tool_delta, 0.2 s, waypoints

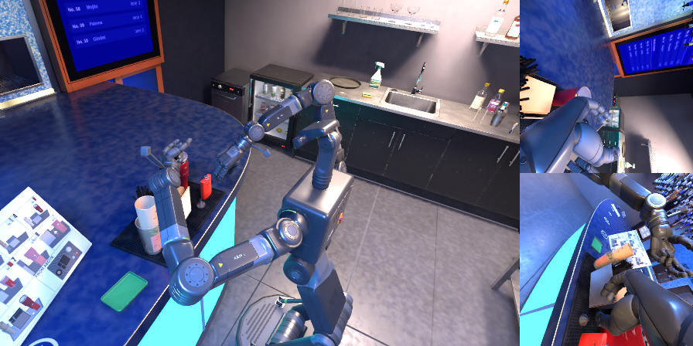R -93 736 969, -28 95 10, -63 -10 -77, 28, tips 15 26 124, 24 69 125, 6 69 125, -10 40 66, -21 39 60. L -234 560 922, 46 -23 86, 70 -50 -51, 51, tips 15 -14 125, 23 -80 125, 7 -80 125, -10 -40 66, -21 -39 59. Base. Camera 948, 4 59 81, 100 -7 0

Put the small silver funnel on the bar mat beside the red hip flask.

R514496503500501500500t500500500i500500500m500500499r500500500l500500500 L500500499500500500499t500500500i500500500m500500500r500500499l500500500 B500500500
